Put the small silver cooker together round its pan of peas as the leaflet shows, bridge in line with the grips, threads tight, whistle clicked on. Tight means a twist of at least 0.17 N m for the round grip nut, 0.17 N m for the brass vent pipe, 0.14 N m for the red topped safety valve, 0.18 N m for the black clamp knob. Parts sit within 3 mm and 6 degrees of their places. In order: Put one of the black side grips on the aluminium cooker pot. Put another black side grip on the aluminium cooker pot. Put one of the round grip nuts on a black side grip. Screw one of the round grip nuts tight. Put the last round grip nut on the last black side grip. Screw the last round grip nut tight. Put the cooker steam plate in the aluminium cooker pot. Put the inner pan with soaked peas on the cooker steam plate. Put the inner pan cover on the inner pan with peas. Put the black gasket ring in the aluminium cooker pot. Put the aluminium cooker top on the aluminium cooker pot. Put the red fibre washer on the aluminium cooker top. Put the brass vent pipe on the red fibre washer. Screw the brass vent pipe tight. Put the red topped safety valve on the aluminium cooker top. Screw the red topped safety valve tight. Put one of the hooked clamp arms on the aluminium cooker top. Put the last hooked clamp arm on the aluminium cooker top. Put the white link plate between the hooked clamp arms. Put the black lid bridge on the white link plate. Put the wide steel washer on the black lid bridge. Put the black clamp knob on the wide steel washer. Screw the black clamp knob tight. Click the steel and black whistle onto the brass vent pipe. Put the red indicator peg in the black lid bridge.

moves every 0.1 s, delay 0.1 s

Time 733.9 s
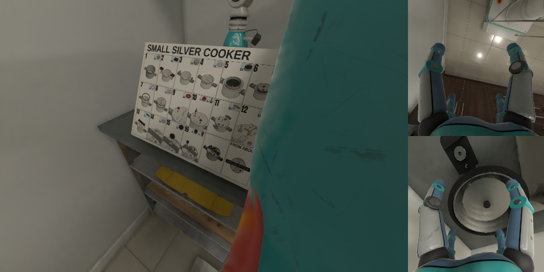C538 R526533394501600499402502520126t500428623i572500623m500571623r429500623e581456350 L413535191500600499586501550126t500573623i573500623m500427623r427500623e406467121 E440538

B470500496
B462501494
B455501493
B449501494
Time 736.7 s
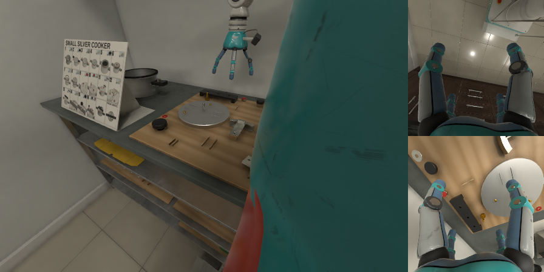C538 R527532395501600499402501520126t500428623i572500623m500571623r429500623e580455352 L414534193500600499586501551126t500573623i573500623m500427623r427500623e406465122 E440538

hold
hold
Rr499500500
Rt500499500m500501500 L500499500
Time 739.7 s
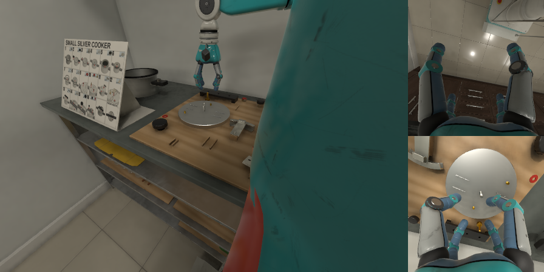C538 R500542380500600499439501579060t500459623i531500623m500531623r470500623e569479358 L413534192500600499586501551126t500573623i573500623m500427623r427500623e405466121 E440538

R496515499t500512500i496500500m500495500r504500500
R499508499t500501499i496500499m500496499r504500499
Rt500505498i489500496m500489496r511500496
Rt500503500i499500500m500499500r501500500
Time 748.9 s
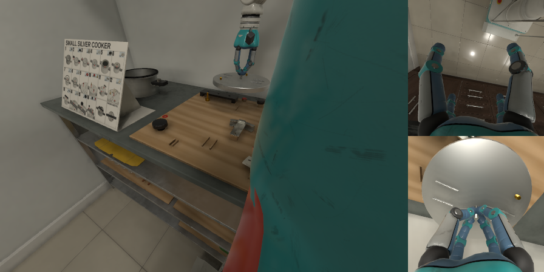C538 R534531390500600499442501581002t500493623i507500623m500508622r493500623e570432346 L413535192500600499586501551126t500573623i573500623m500427623r427500623e405466121 E440538

hold
Ri473499479m499474480r528499479
Ri473499479m499474480r528499479
Ri473499479m499474480r528499479
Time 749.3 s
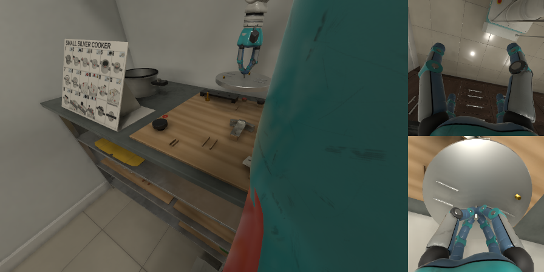C538 R536530390500600499442501581002t500493623i507500623m500508622r492500623e570431345 L413535192500600499586501551126t500573623i573500623m500427623r427500623e405466121 E440538

Ri473499479m499474480r528499479
Ri473499479m499474480r528499479
Ri473499479m499474480r528499479e508505500
Ri473499479m498474480r528499479e513509500
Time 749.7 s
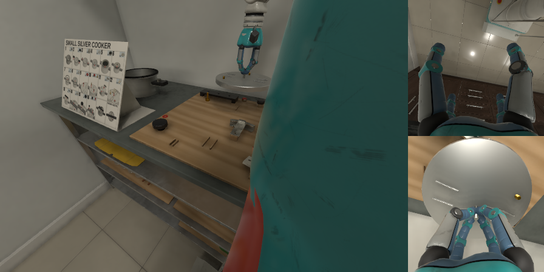C538 R536530390500600499442501581002t500493623i507500623m500508622r492500623e571432345 L413535192500600499586501551126t500573623i573500623m500427623r427500623e405466121 E440538

Ri473499479m498474480r528499479e512509500
Ri473499479m498474480r528499479e510508500
Ri473499479m498474480r528499479e509507500
Ri473499479m498474480r528499479e508507500
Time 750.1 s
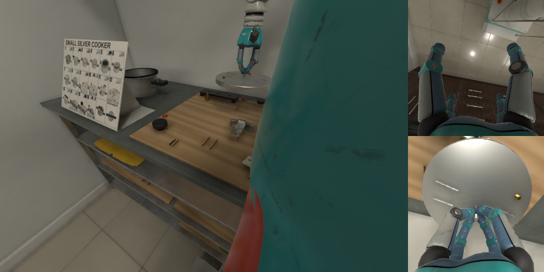C538 R536530390500600499442501581002t500493623i507500623m500508622r492500623e575435345 L413534192500600499586501551126t500573623i573500623m500427623r427500623e405466121 E440538

Ri473499479m498474480r528499479
Ri473499479m498474480r528499479e506506500
Ri473499479m498474480r528499479
Rt499518488i473499479m498474480r528499479e506506500
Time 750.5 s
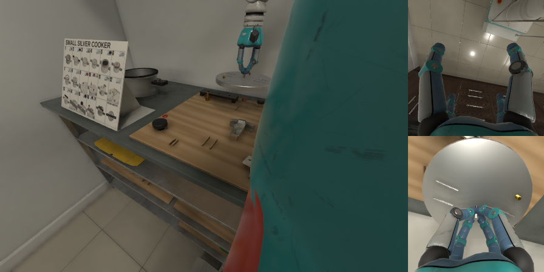C538 R536530390501600499442501581002t500493623i507500623m500508622r492500623e578438345 L413534192500600499586501551126t500573623i573500623m500427623r427500623e405466121 E440538

Rt499518488i473499479m498474480r528499479
Rt499518487i473499478m498474480r528499478e505505500
Rt499518488i473499478m498474480r528499479
Rt499518487i473499478m498474480r528499478e505505500
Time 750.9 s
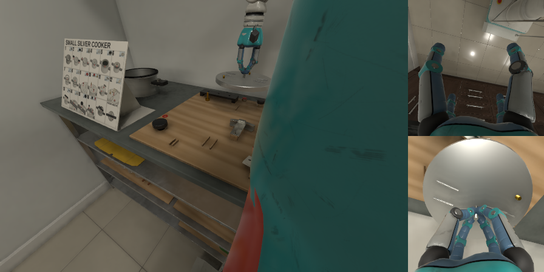C538 R536530390501600499442502581002t500493623i507500623m500508622r492500623e580440345 L413534192499600499586501551126t500573623i573500623m500427623r427500623e405466121 E440538

Rt499518488i473499479m498474480r528499479
Rt499518488i473499479m498474480r528499479e504505499
Rt499518488i473499479m498474480r528499479
Rt499518488i473499479m498474480r528498479e505505499
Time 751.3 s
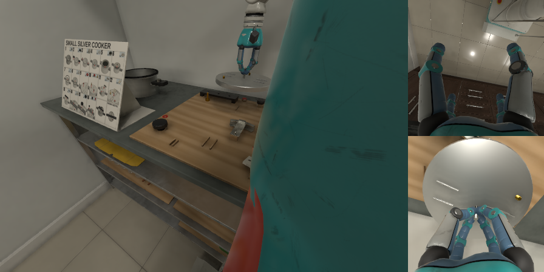C538 R536531390500600499442501581002t500493623i507500623m500508622r492500623e582443345 L413535192500600499586501551126t500573623i573500623m500427623r427500623e405466121 E440538

Rt499518488i473498479m498474480r528498479
Rt499518488i473498479m498474480r529498479e504505499
Rt499518488i473498479m498474480r528498479
Rt499518488i473498479m498474480r529498478e504506499
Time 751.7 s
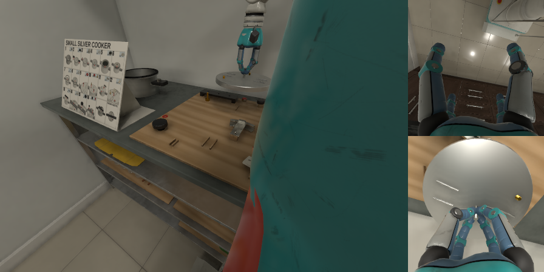C538 R536531390501600498442502581002t500493623i507500623m500508622r492500623e583444345 L413535192500600499586501551126t500573623i573500623m500427623r427500623e405466121 E440538

Rt499518488i473498479m498474480r529498478
Rt499518488i473498479m498474480r529498478e504506499
Rt499518488i473498479m498474480r529498478
Rt499518488i473498479m498474480r529498478
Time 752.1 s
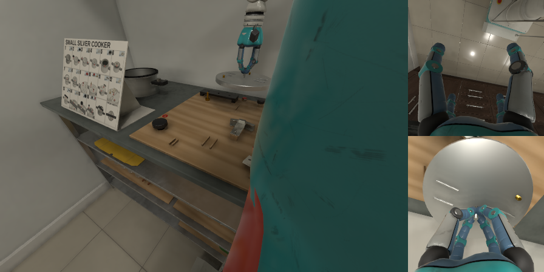C538 R537530389500600499442501581002t500493623i507500623m500508622r492500623e586447344 L413535191500600499586501551126t500573623i573500623m500427623r427500623e406466121 E440538

Rt499518488i473498479m498474480r529498478
Rt499518488i473498479m498474480r529498478
Rt499518488i473498479m498474480r529498478
Rt499518488i473498479m498474480r529498478
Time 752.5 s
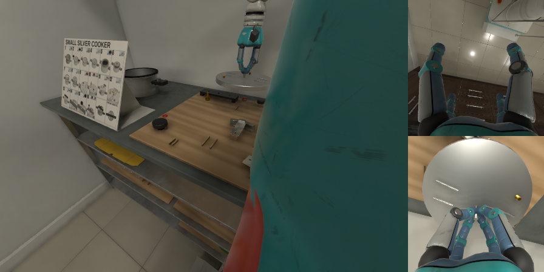C538 R537530389500600499442501581002t500493623i507500623m500508622r492500623e586447344 L413535191500600499586501551126t500573623i573500623m500427623r427500623e406466121 E440538

Rt499518488i473498479m497474480r529498478 B503500500
Rt499518488i473498479m497474480r529498478 B511500500
Rt499518488i473498479m497474480r529498478 B520500500
R497498501500500500500t499518488i473498479m497474480r529498478 B529500501
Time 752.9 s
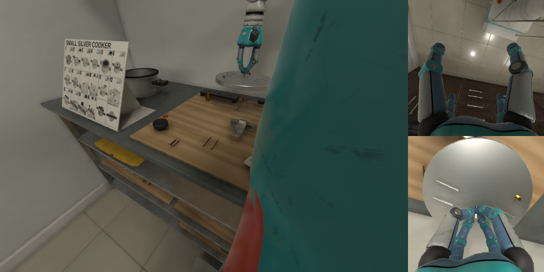C538 R536530390500600499442501581002t500493623i507500623m500508622r492500623e584447345 L413534192499600499586501551126t500573623i573500623m500427623r427500623e404466122 E440538

Rt499518488i473498479m497474480r529498478 B538500502
Rt499518488i473498479m497474480r529498478 B546500502
Rt499518488i473498479m497474480r529498478 B553500503
Rt499518488i473498479m497474480r529498478 B558500504
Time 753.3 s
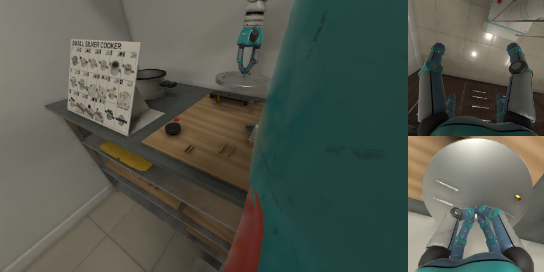C538 R532531392500600499442501582002t500493623i507500623m500508622r492500623e580447347 L407535194499600499586501550126t500573623i573500623m500427623r427500623e399467124 E440538

Rt499518488i473498479m497474480r529498477 B563501505
Rt499518488i473498479m497474480r529498477 B567501506
Rt499518488i473498479m497474480r529498477 B569501504
Rt499518488i473498479m497474480r529498477 B569501502
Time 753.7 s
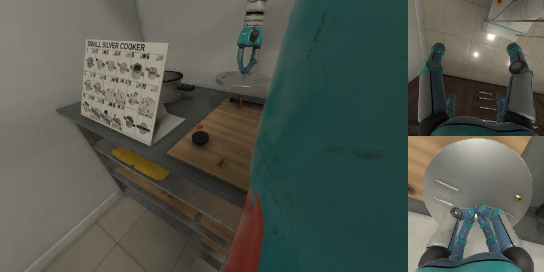C538 R535531392500600499442501582002t500493623i507500623m500508622r492500623e584448346 L410535195500600499587501550126t500573623i573500623m500427623r427500623e402467124 E440538

Rt499518488i473498479m497474480r529498477 B568501502
Rt499518488i473498479m497474480r529498477 B566501501
R501497499t499518488i473498479m497474480r529498477 B562501500
Rt499518488i473498479m497474480r529498477 B558501499
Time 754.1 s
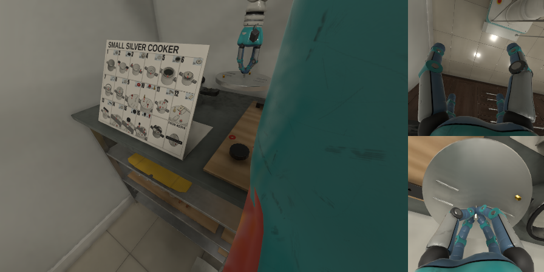C538 R536529392500600499442501581002t500493623i507500623m500508622r492500623e585445346 L412533194500600499586501551126t500573623i573500623m500427623r427500623e405464123 E440538

Rt499518488i473498479m497474480r529498477 B552501499
Rt499518488i473498479m497474480r529498477 B545501499
Rt499518488i473498479m497474480r529498477 B537501499
Rt499518488i473498479m497474480r529498477 B528501498
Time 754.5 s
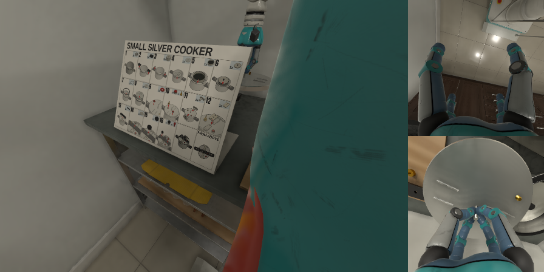C538 R535528389500600499442501582002t500493623i507500623m500508622r492500623e584445343 L410533192500600499587501550126t500573623i573500623m500427623r427500623e402464121 E440538

Rt499518487i473498479m497474480r529498476 B519501498
Rt499518487i473498479m497474480r529498476 B509501497
Rt499518487i473498479m497474480r529498477
Rt499518488i473498479m497474480r529498478
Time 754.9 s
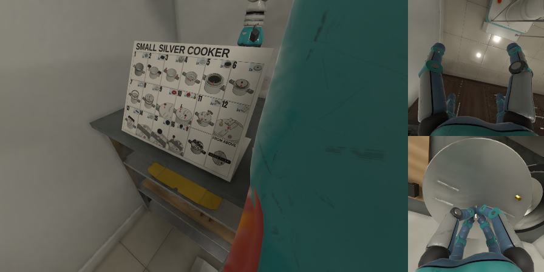C538 R536528387500600499441501581002t500493623i507500623m500508622r493500623e586445342 L413532189500600499586501551126t500573623i573500623m500427623r427500623e407464118 E440538

Rt499518488i473498479m497474480r529498478
Rt499518488i473498479m497474480r529498478
Rt499518488i473498479m497474480r529498477
Rt499518488i473498479m497474480r529498477
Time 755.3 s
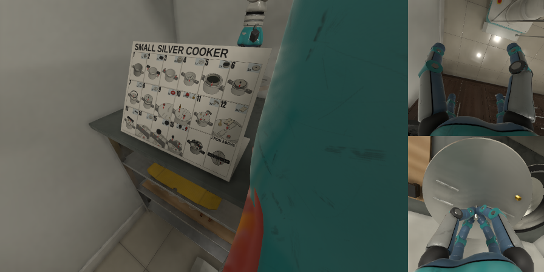C538 R536528387500600499441501581002t500493623i507500623m500508622r492500623e585445343 L413533189500600499586501551126t500573623i573500623m500427623r427500623e406464118 E440538

Rt499518487i473498479m497475480r529498477
Rt499518487i473498479m497475480r529498477
Rt499518487i473498479m497475480r529498477
Rt499518487i474498479m497475480r529498477
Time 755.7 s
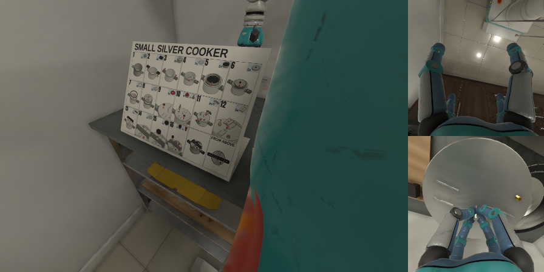C538 R536528387500600499441501581002t500493623i507500623m500508622r492500623e585445343 L414532189500600499586501551126t500573623i573500623m500427623r427500623e406464118 E440538

Rt499518488i474498480m497475481r529498477
Rt499518488i474498480m497475481r529498477
Rt499518488i473498480m497475481r529498477
Rt499518488i473498480m497475481r529498477
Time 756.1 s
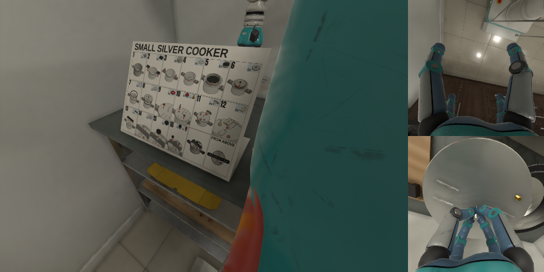C538 R536528387500600499441501581002t500493623i507500623m500508622r493500623e585445343 L414532189500600499586501551126t500573623i573500623m500427623r427500623e406464118 E440538

Rt499519488i474498480m497475481r529498477
R499497500500498500500t499519488i473498479m497475481r530498476
R497497500500496500500t499519487i473498479m497475481r530498476
R496497501500494500500t499519487i473498479m497475481r530498476
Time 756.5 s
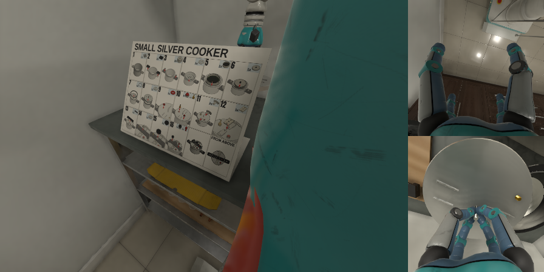C538 R536528387500600499440501580002t500493623i507500623m500508622r493500623e585445343 L414532189500600499586501551126t500573623i573500623m500427623r427500623e406464118 E440538

R495497502500493500500t499519487i473497479m497475481r529498477
R495498502500493500500t499519487i473497479m497475481r529498476
R495498501500493500500t499519487i473497479m497475481r530498476
R495497501501493500500t499519487i473497479m497475481r530498476
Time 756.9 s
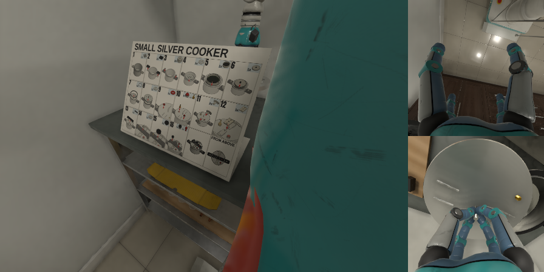C538 R533529388500600499433501574002t500493623i507500623m500508622r493500623e583445344 L414532189500600499586501551126t500573623i573500623m500427623r427500623e406464118 E440538

R495497501501493500500t499519487i473497479m497475481r529497477
R495498501500493500500t499519487i473497479m497475481r529497477
R495498501500493500500t499519487i473497479m497475481r529497477
R495497501500493500500t499519487i473497479m497475481r529497477
